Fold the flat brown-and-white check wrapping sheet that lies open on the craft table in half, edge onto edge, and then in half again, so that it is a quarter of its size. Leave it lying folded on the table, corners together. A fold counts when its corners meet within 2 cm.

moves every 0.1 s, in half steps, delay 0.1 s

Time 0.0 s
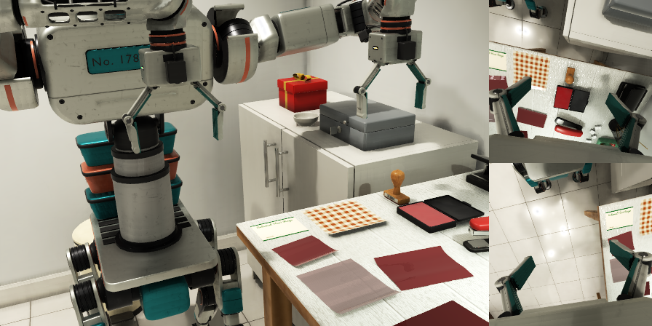C520 R467567469500600500593500537144e385502452 L580571524500600500593500537144e582524606

hold
L495502497500506500500
L491504491500516500497
L482508485500528500500
L475512479500538500500
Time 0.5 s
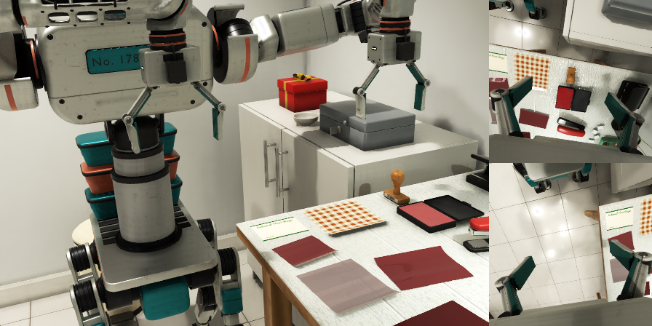C520 R467567469500600500593500537144e385502452 L580571523500600500594500533141e582524605

L470514474500546500500
L470514474500548500496
L470514472500550500500
L470514472498550500500
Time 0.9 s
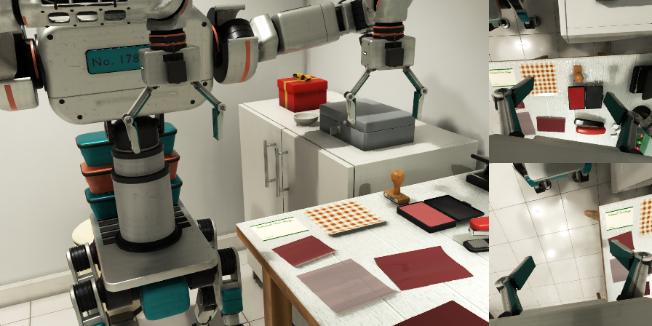C520 R467567469500600500593500537144e385502452 L575574519500600500600500508137e582522602

L468516472498550500500
L468516474498548500495
L468516474500548500500
L470514474500548500500
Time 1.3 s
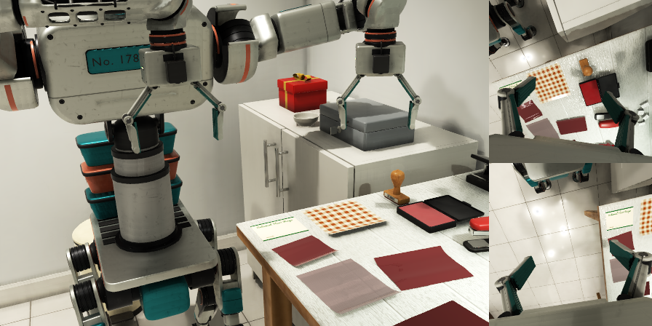C520 R467567469500600500593500537144e385502452 L570576515500600500599500484132e583520598

L470514472500548500500
L470514472500550500496
L468516472500550502500
L468516472498550502500
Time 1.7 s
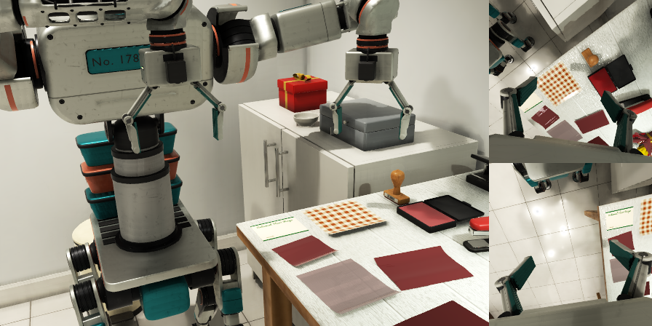C520 R467567469500600500593500537144e385502452 L565578510500600500589500454128e583519592

L468524472498548500500
L465530471498548500500
L463540471500548500500
L461546467500550500500
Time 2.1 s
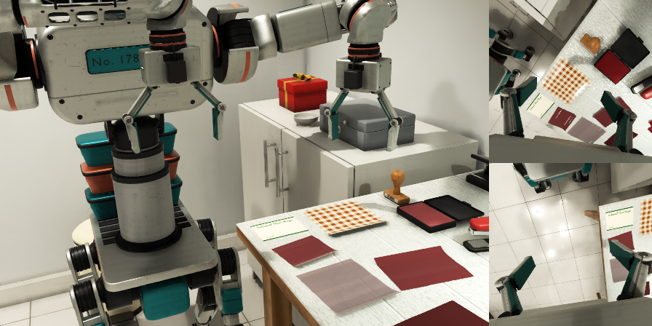C520 R467567469500600500593500537144e385502452 L560582505500600500573500432128e583519587

L461552467500548500500
L461556467498548500500
L465564471498544500500
L470576474498538500500
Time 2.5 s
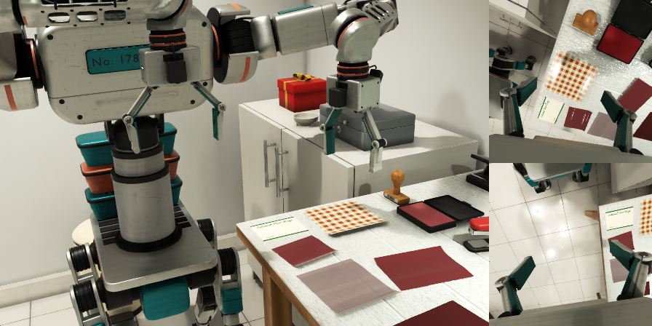C520 R467567469500600500593500537144e385502452 L553591500500600501551500414128e583520579

L479590481498528502500
L486604488498518502500
L493602495
L496590499
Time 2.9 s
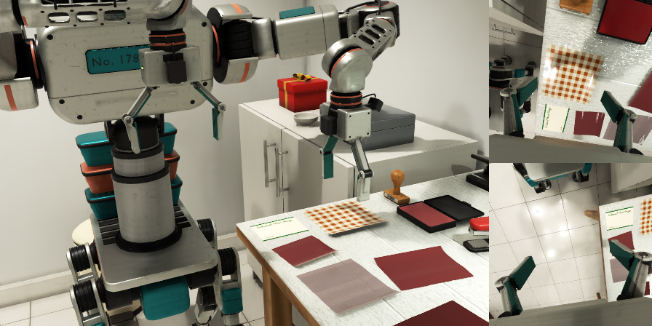C520 R467567469500600500593500537144e385502452 L550606497500600501537501407128e583526573

L500562500
L500534500
hold
hold
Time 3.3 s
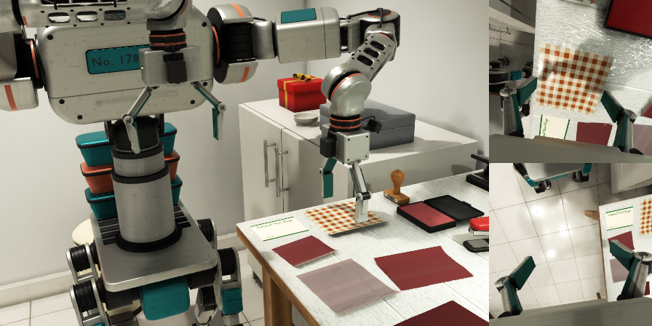C520 R467567469500600500593500537144e385502452 L550615497500600500537500407128e583531572

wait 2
L500504500
L500508502500498498500
L502512502
L500514502
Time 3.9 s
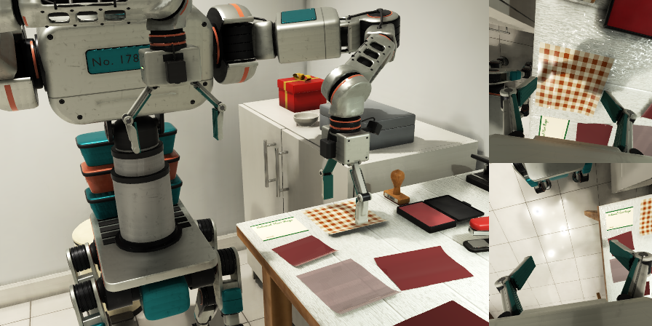C520 R467567469500600500593500537144e385502452 L550616497500600500537500407128e583532572

L500514500
L500516500
L500516500
L500516500
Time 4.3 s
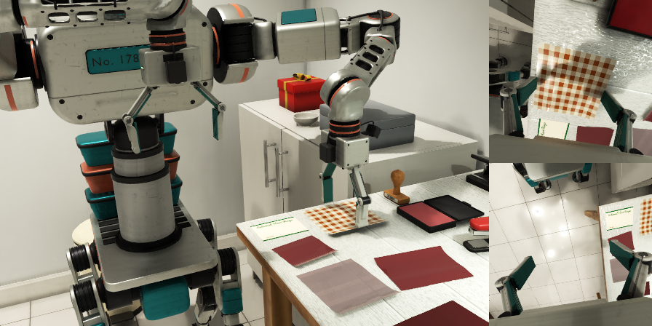C520 R467567469500600500593500537144e385502452 L550618497500600500537500407128e583532571

L500514500
L500514500e499498496
L500516500
L500500500
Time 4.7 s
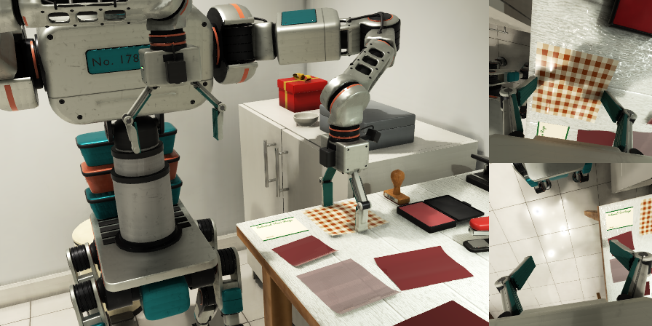C520 R467567469500600500593500537144e385502452 L550621497500600500537500407129e583533571

hold
hold
hold
hold
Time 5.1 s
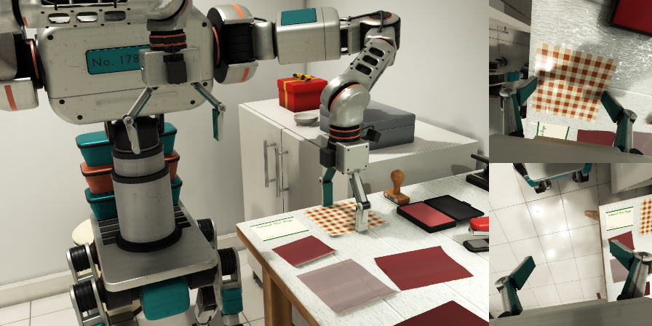C520 R467567469500600500593500537144e385502452 L550621497500600500537500407128e583532571

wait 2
L502502500
L502504500500500500490
hold
L500506500
hold
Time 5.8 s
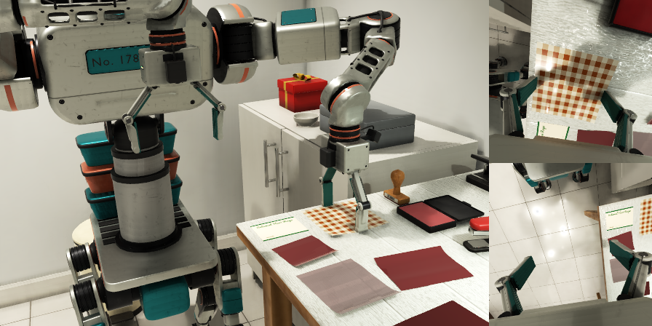C520 R467567469500600500593500537144e385502452 L550621497500600500537500407128e583532571

hold
L500510502
L500508502500500500490
L500506502
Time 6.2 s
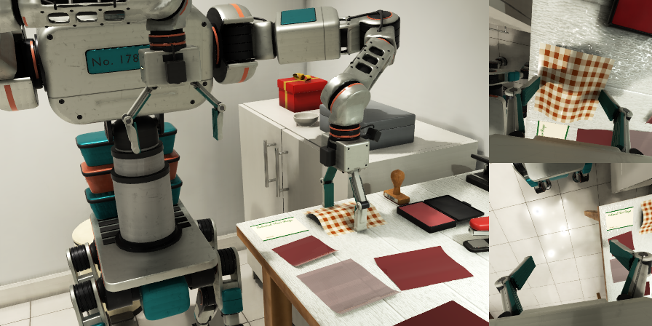C520 R467567469500600500593500537144e385502452 L550620497500600500537500407119e583532570

L502510502
L502508502
L502506502500500498490
L502506502500500498490
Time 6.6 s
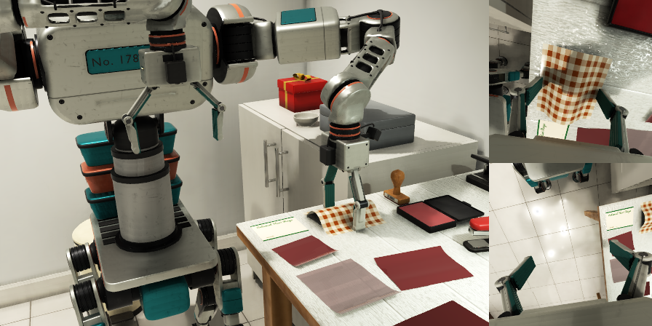C520 R467567469500600500593500537144e385502452 L550619497500600500537500407111e583532571

L502508502500500500496
hold
L502508502500500500490
L500506502500500498490
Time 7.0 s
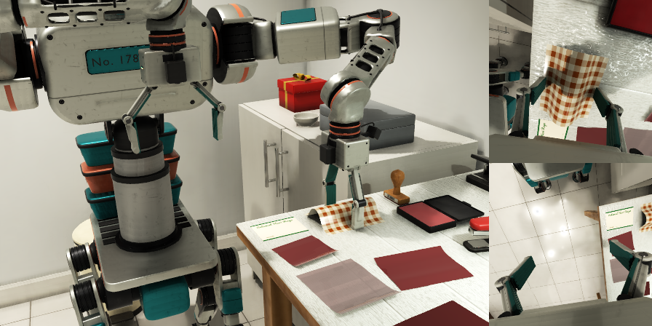C520 R467567469500600500593500537144e385502452 L550619497500600500537500407099e583532571

L500508502500500498495
hold
L502508500
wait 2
L502502502500500500490
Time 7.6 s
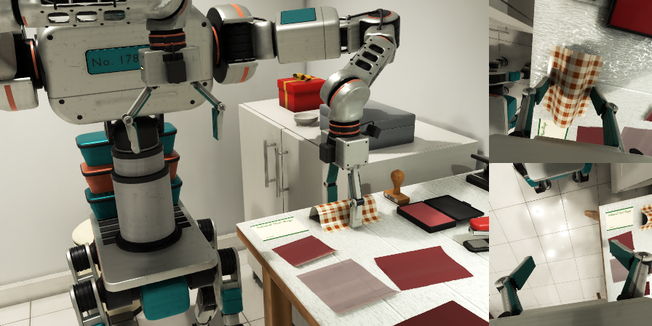C520 R467567469500600500593500537144e385502452 L550618497500600500537500407086e583532571

L504498501500500500490
L504498501500500500490
L502494500500500500490
L500494500500500500490
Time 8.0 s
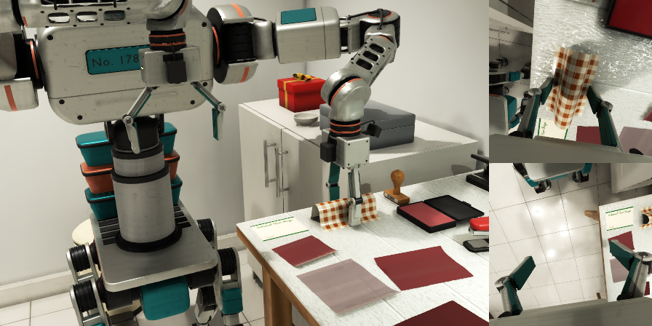C520 R467567469500600500593500537144e385502452 L550618497500600500537500407073e583531571

L500492500500500500490
L500492500500500500490
L500494500500500500490
L500494500500500500490
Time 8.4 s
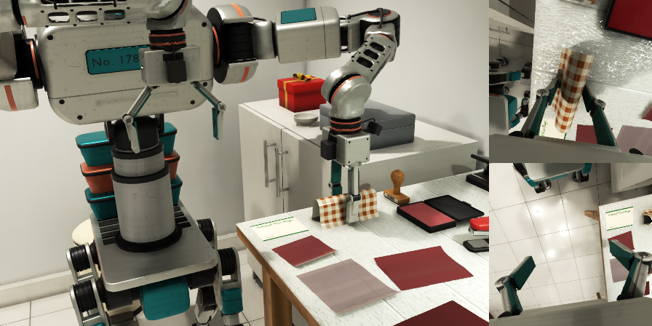C520 R467567469500600500593500537144e385502452 L550616497500600500537500407046e583531572

L500494500500500500490
L500490500500500500490
R500500500500500500495 L500484500498502500490
R501498496503502495500 L500462498492506499490
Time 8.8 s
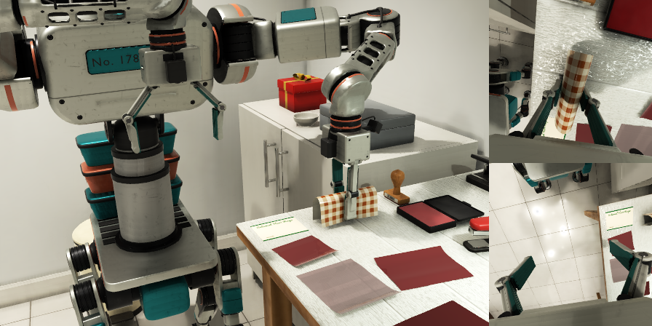C520 R467567469500600500593500537144e385502452 L550615497500600500537500407036e583531572

R503496493509502491487 L500438498486514498490
R504494489514504486500 L500412498477520495490
R506494485520504483493 L495398497473526494490
R508492483521504481500 L491402491469528492492
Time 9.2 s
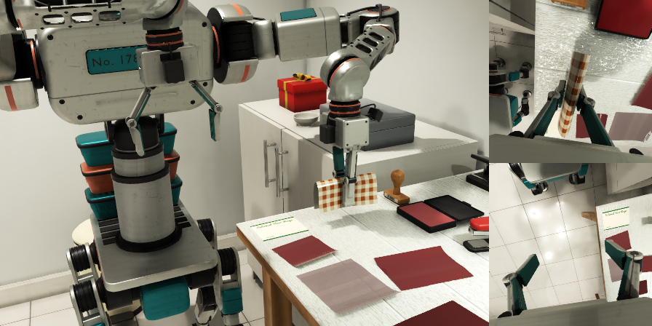C520 R468566468504600504593495536131e382504450 L550607497501600493531493405016e584529577

R510490482521504481492 L482418488469530492492
R508490483521506481500 L471442484469532492495
R508490483521506481493 L465458481467532493500
R508492483521506481500 L461470479467532493500
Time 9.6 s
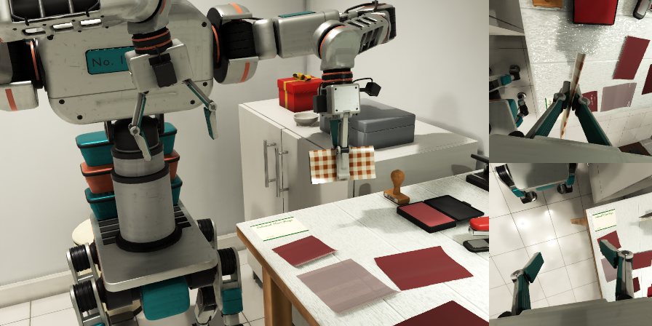C520 R469565466513598514593483533116e376510447 L548593495503597477517477404006e585528586

R508492483521504479493 L458476478465532493500
R508492485521504479500 L458476478465532493500
R508492485521506479500 L456476478465532495500
R508494485521506481500 L456476478465532495500
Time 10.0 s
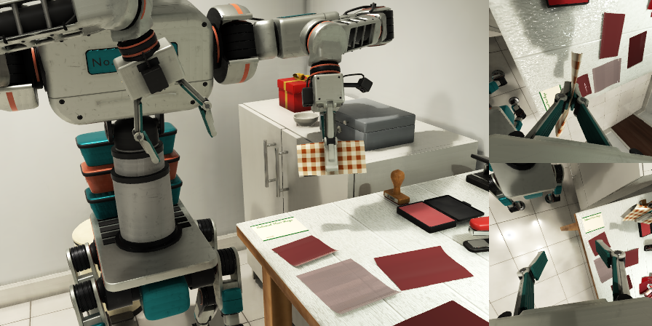C520 R470563463526593526591467527101e370517444 L541588491501590457497457410001e585530592

R508498485521506481495 L456476478465532495500
R506500487521504481500 L456478478465532493500
R506502489521506479500 L458476478465532493500
R504502489521506479500 L457476480465532493500
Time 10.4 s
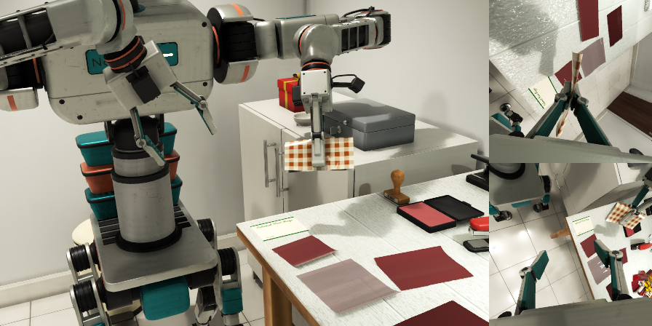C520 R471562460537586536587455519096e365525442 L534584488495580441479441422001e584532597

R506504489521506479497 L457476480465532493500
R506502489523504478500 L456476478467532493500
R506502489523504480500 L458476476467534495500
R504504487521506481500 L458476476465534495500
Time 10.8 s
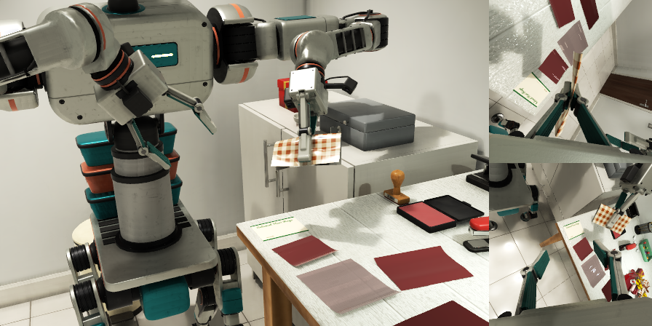C520 R472563459546577543582444512093e360534442 L528581485487570429466430437001e584534601

R504504489521506481496 L458476478465532495500
R507504491521506479500 L457476482465532493500
R506502489521506479500 L455476482465532493500
R506502489521504479500 L455476482465532493500
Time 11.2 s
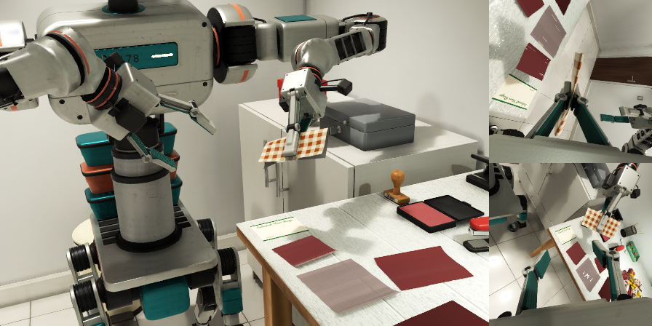C520 R473563457557564551575434501089e357543442 L520576481474554420452421462001e583536603

R504502489521504479496 L455476482465532495500
R504502489521506481500 L455476482465532495500e503502490
R504504487523506480500 L455476482465532493500
R504502487523506480500 L455474480465532493500
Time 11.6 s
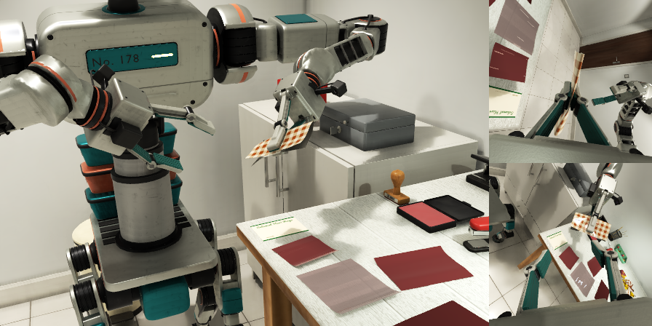C520 R474563455565551557566426490085e354551443 L513572478461540417444418487001e583537603

R506504487521506479496 L457476482465532493500
R506502489521506479500 L457476482465532495500
R506502489521506479500 L457476482465532495500
R504502489521504479500 L457476482465532493500
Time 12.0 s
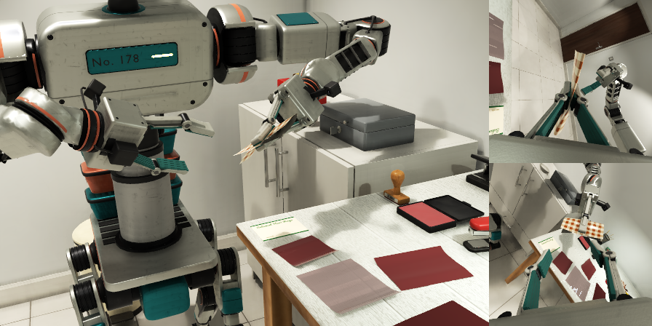C520 R475564453571538560559421480081e352560445 L507569475449527418441420510001e584538598

R504504487521504479496 L457476482465532493500
R504504487521504481500 L457478482467532493500
R504502487521506481500 L457476482467530493500
R504502489521506481500 L457478484467530493500
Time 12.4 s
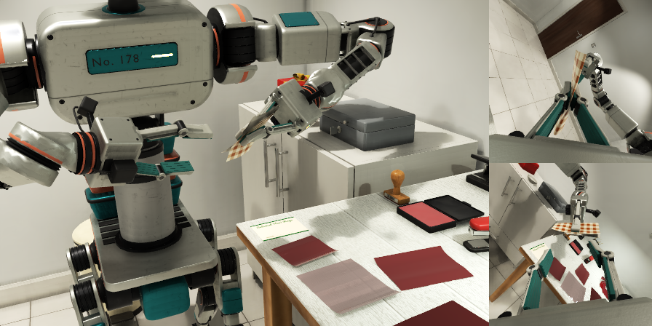C520 R476564451576520561547418468077e352569448 L499564471434512426443428539001e585538590

R504502489519506481497 L460478486469528494500
R505502491518504483500 L466482489473526496500
R503502492514502488500 L474486490479520497500
R501500496509502493500 L485492494
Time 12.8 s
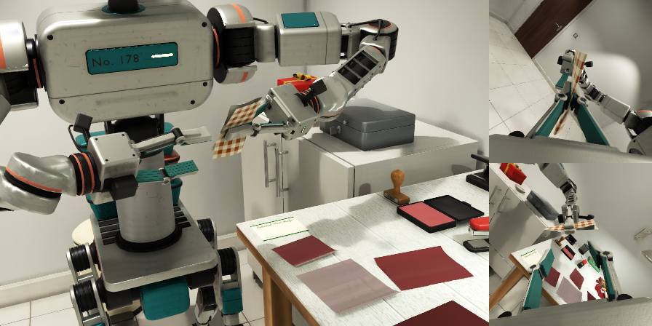C520 R477565449580505560538418457074e353576451 L492561469423503436448439560001e585538581

hold
hold
hold
hold
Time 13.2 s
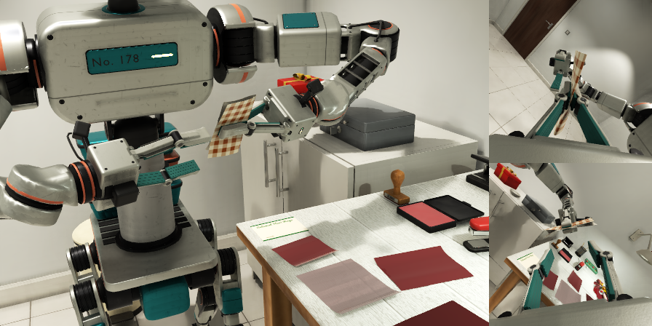C520 R477564449580500560535418454074e353579452 L490560468420500440451442565001e584539577

R523500517500500498500 L500500498
R548500535 L499498496498502500500
R573500556
R586500566
R587500570 L500500500500500500500
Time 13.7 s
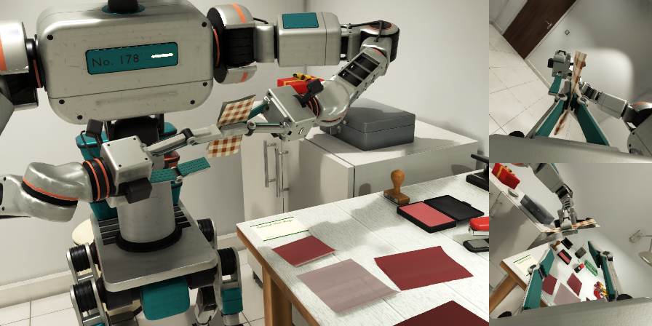C520 R481564452580500560534418454074e357580453 L490560468420500440451443566001e584539577

R581498569500500500500
R557492556
R529486544500500500497
R505482532
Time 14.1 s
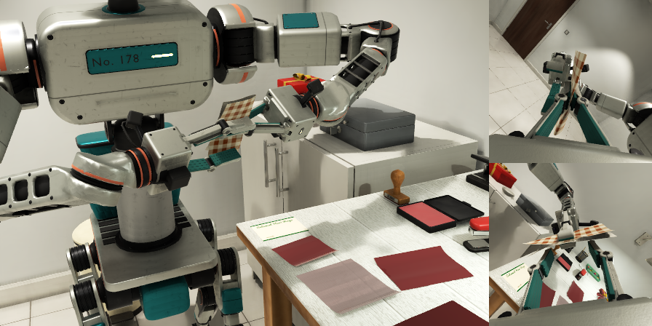C520 R496564464580500560534418454074e366582454 L490560468420500440451443566001e584539577

R492482525500500500494
R487486520
R488488516500500500493
R488488514
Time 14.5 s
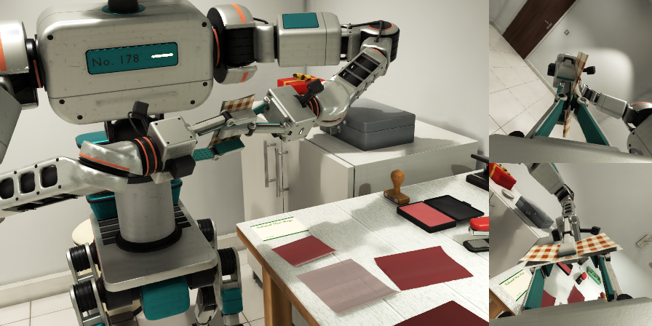C520 R496561469580500560534418454068e366582454 L490560468420500440451443566001e584539577

R490488512500500500490
R490488512
R491488509500500500492
R491490509
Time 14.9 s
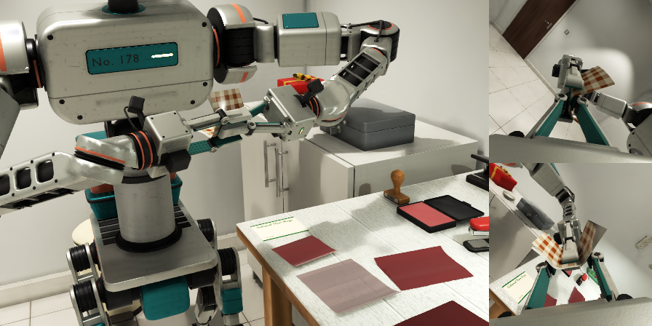C520 R494560471580500560534418454051e364582454 L490559468420500440451443566001e584539577

R495494507500500500497
R498498502
R502502498
R503504493
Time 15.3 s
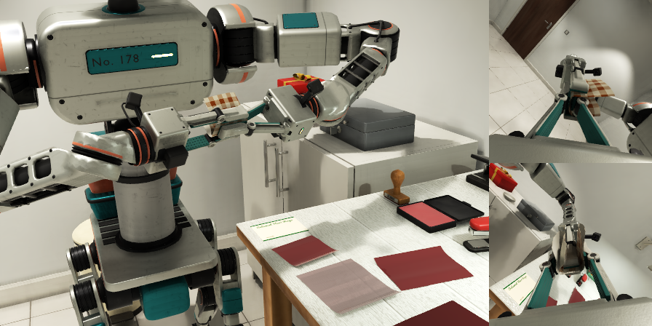C520 R493559472580500560534418454040e362582454 L490560468420500440451443566002e584539577

R505506493 L500500500500500500522
hold
R503504495
hold
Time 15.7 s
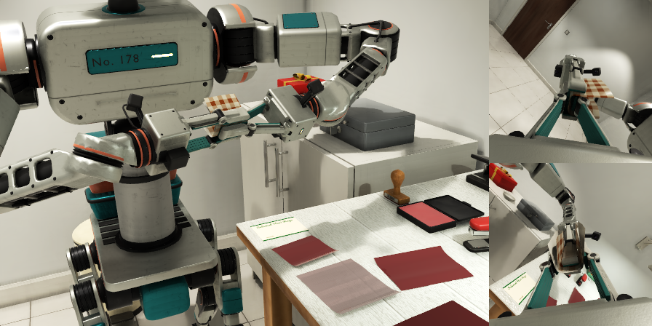C520 R494559471580500560534418454040e363582454 L490560468420500440451443566011e584539577

L502500502
L511500508
L523500517
L541500530
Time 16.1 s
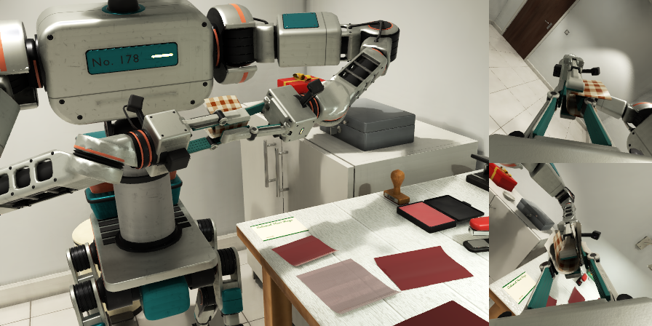C520 R494560471580500560534418454040e363582454 L490560468420500440451443566024e584539577

L555500543
L568500553
R500500500500500500496 L577500557
R498500498 L575500556
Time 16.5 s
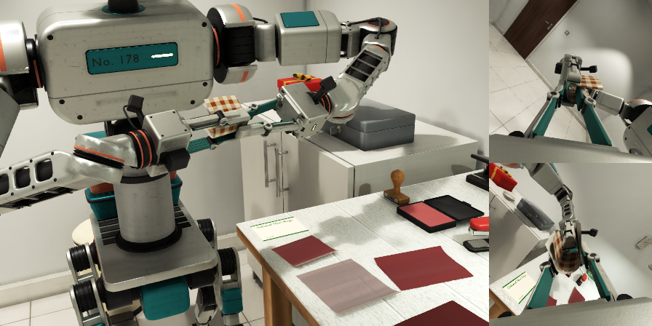C520 R494560471580500560534418454040e363582454 L498560474420500440451443566024e585537587

R495500497500500500490 L566502549
R493500495500500500490 L545502534
R493500495500500500490
R493500495500500500490
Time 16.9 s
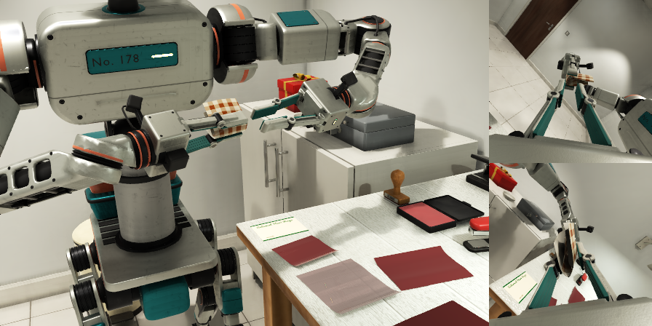C520 R493559471580500560534418454027e363582454 L508560482420500440451443566024e584537599

R493500495500500500490
R495500497500500500492
R495500497500500500494
R495500497
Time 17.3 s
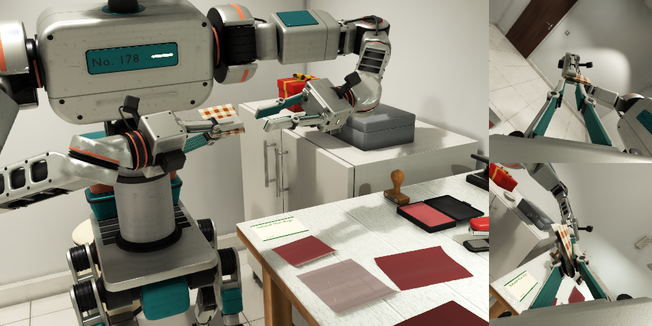C520 R492560470580500560534418454009e362582454 L510560483420500440451443566024e584537600

R495500495
hold
R498500498
hold
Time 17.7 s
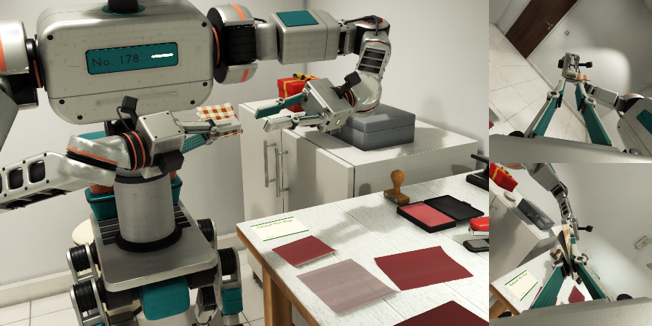C520 R492560469580500560534418454003e361582454 L510560483420500440451443566024e584537600

hold
R507504503507504505500 L510500503506494501500
R515508506516510510500 L521502507514488502500
R524514511524516515500 L534502511523480503500
R530518514531518520500e491508505 L542506514527476502503
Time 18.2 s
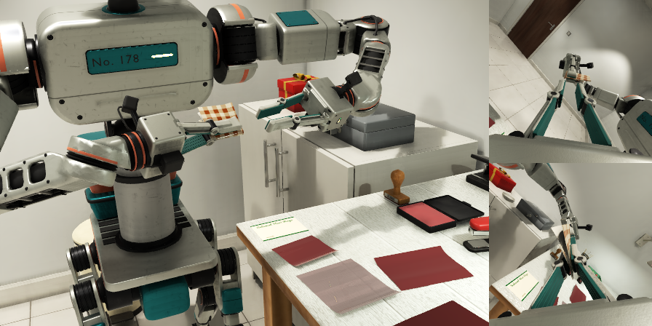C520 R492560470581500559535420451003e361582454 L512560483421501438450440563024e584537602

R533520515535520521500e490502503 L547506515531474502500
R535520515536522523500e492498499 L549506515531472504500
R535522515536524523500e493494497 L549506515531472504500
R535522515536524523500e495486491 L549506515533472503500
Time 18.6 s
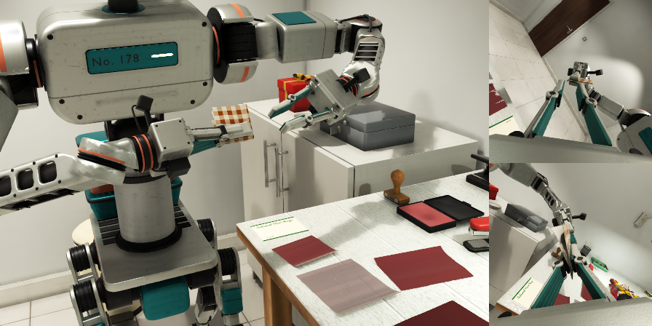C520 R498563472587500550537435434003e360583455 L519561486430511429443431545027e581537613

R535522515538522523500 L549506515533472503500
R535520515538522523500 L549506515533472503500
R535520517538522523500 L551506515533472503503
R535518517536522523500 L551506515533472503500
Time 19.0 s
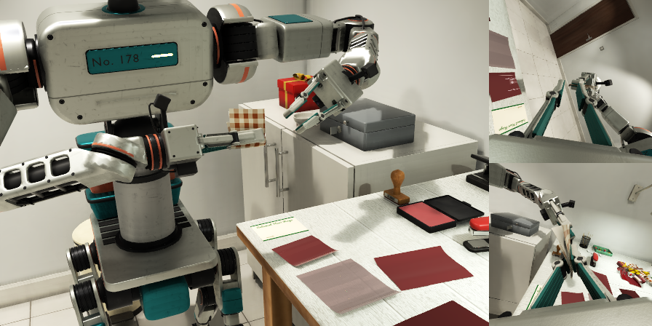C520 R503567474592503538535455418003e360580453 L526562488442523422439424523027e578538622

R531518518533520521500 L547506515531472504500
R527516518533518519500e540306444 L544506514529474504500
R526518512533518519500e558288457 L543508516529474504500e491496520
R527522506533520521495e571302477 L545508516529474504500
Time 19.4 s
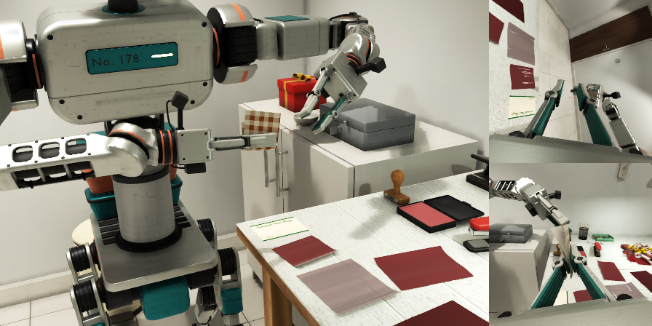C520 R509570478596507529530476408003e363561445 L534563491453536419439421500030e575537627

R529526502534524525500e576342497 L549506517531472504500
R531526504534524527500e576378509 L551506517533472503500
R531526508534524527500e575402517 L551506517533472503503
R534526511534524525500e574418524 L551508517533472503503
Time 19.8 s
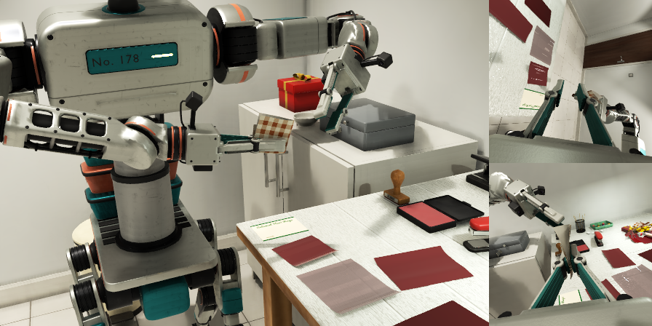C520 R514573480597514520520498402002e375534443 L541564493464548420443421478030e574536629

R534524513536524525500 L549508517533472503500
R533524515536524525500 L549506517533470503500
R533524515536524525500 L549506519533470503500
R533524515536524525500 L549506519533470503500
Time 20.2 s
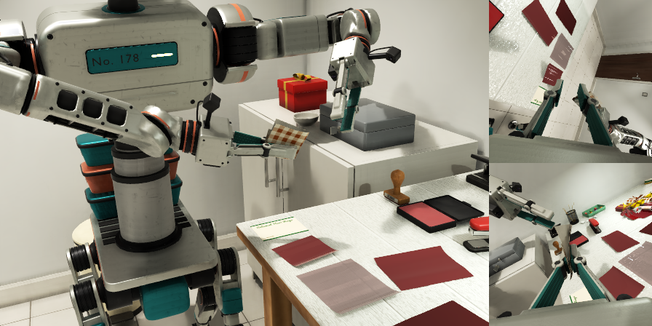C520 R519577482596524512507520402002e386523447 L549565496475562425450426456033e575535628

R533524515536524523500 L549506519533472503500
R533522517536522523500 L547506517533472503500
R526520514529518520500 L540506514527476502500
R518512510520512513500e527484516
